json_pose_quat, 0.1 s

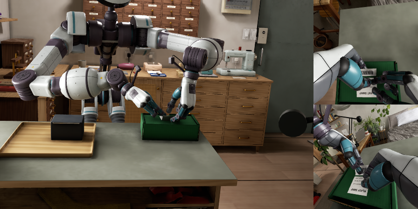R 784 125 955, 13 78 -61, 99 -16 1, 0, tips 21 44 154, 24 71 155, 9 54 93. L 831 155 964, -51 -34 -79, -80 -15 58, 12, tips 21 -35 154, 23 -81 155, 9 -54 92. Base. Camera 2190 -320 1361, -93 28 -24, 27 96 6
{"right": {"position": [0.784, 0.125, 0.955], "rotation": [0.286, -0.681, -0.582, -0.340], "gripper": 0.000, "thumb": [0.021, 0.044, 0.154], "index": [0.024, 0.071, 0.155], "middle": [0.009, 0.054, 0.093]}, "left": {"position": [0.831, 0.155, 0.964], "rotation": [0.306, 0.752, -0.574, -0.105], "gripper": 0.012, "thumb": [0.021, -0.035, 0.154], "index": [0.023, -0.081, 0.155], "middle": [0.009, -0.054, 0.092]}, "base": [0.000, 0.000, 0.000]}

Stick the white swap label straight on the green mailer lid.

{"right": {"position": [0.787, 0.136, 0.952], "rotation": [0.293, -0.678, -0.578, -0.347], "thumb": [0.021, 0.045, 0.154]}, "left": {"position": [0.832, 0.155, 0.965], "gripper": 0.013, "thumb": [0.021, -0.034, 0.154], "index": [0.023, -0.081, 0.154], "middle": [0.009, -0.054, 0.093]}}
